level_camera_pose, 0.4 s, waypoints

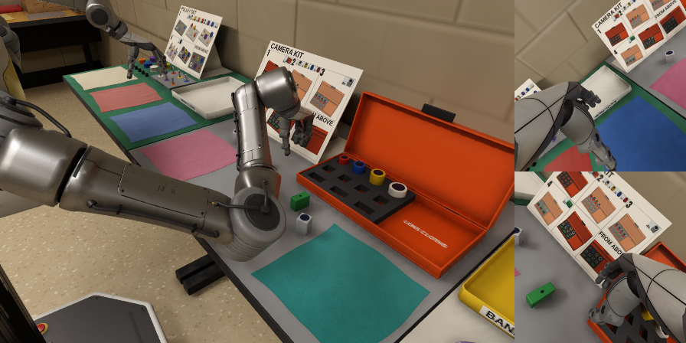R 99 488 857, 1 100 0, 61 -1 79, 49, tips 13 18 134, 26 83 136, 7 83 136, -11 44 71. L -389 406 1229, 0 100 0, -85 0 -53, 104, tips 9 10 133, 25 -112 135, 6 -113 135, -11 -113 131. Base. Camera 585, 0 56 83, 100 0 0
R525622464501600500561499579049t500500500i500500500m500500500r500500500 L403601557500600500415500447104t500500500i500500500m500500500r500500500 B500500500

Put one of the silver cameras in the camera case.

R499622491500600500530500595049t500501500r500500499
